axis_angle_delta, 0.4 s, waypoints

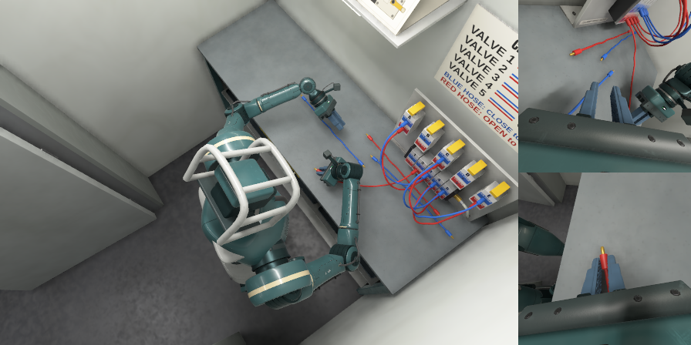R 354 156 16, -33 46 -82, 81 59 0, 11. L 490 281 102, 37 -78 -51, -59 -62 52, 21. Base. Camera 104 -274 1393, 1 36 -93, 93 -34 -12

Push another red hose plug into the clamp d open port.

right position: 0.1 -0.2 1.4; rotation: 0.31 0.03 -0.95 1.3; gripper: 0.0
left position: 1.2 -2.3 -0.3; rotation: 0.55 -0.36 -0.75 6.9
base: 0.0 0.0 0.0
